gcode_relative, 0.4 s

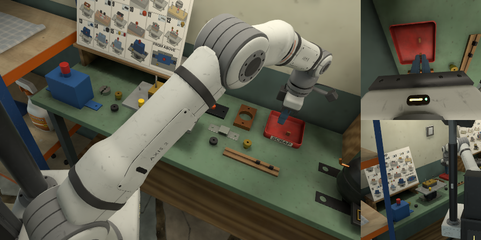R 624 364 63, 0 0 -100, -49 -87 0, 5. Base. Camera 206 -188 648, 11 68 -72, 99 -8 8

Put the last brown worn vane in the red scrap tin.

G91 G1 X0.4 Y0.2 Z-7.3 A0.0 B0.0 C0.0 S0.0
